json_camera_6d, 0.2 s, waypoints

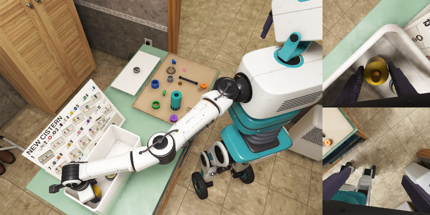R 560 -366 1046, 0 55 83, 96 -25 16, 128. L -284 359 902, 1 56 83, -49 -73 49, 58. Base. Camera 1849, 0 -55 -83
{"right": {"position": [0.560, -0.366, 1.046], "rotation": [-0.297, -0.794, 0.531, 0.955, -0.249, 0.161], "gripper": 0.128}, "left": {"position": [-0.284, 0.359, 0.902], "rotation": [-0.874, 0.406, -0.265, -0.485, -0.725, 0.488], "gripper": 0.058}, "base": [0.000, 0.000, 0.000]}

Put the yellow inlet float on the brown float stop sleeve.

{"right": {"position": [0.560, -0.366, 1.046], "rotation": [-0.297, -0.794, 0.531, 0.955, -0.249, 0.161], "gripper": 0.128}, "left": {"position": [-0.284, 0.359, 0.901], "rotation": [-0.879, 0.399, -0.260, -0.476, -0.732, 0.487], "gripper": 0.070}, "base": [0.000, 0.000, 0.000]}
